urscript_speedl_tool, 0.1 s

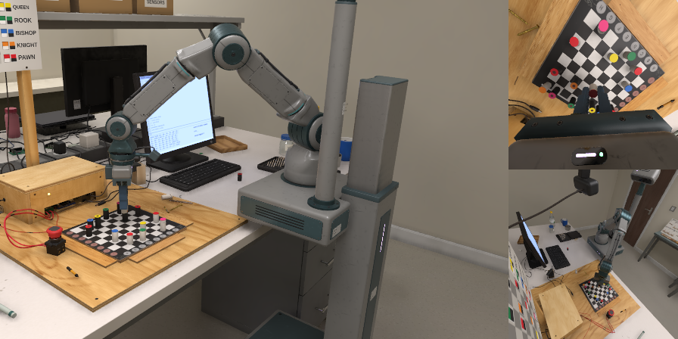R -337 538 1213, -1 100 -1, 20 -1 -98, 15. Base. Camera 622, 2 33 95, 100 -6 0

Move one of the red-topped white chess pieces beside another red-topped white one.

speedl(in_tool([0.146, -0.072, -0.005, 0.00, 0.00, 0.00]), a=5)
rq_move(254)
set_base([0.000, 0.000, 0.00])
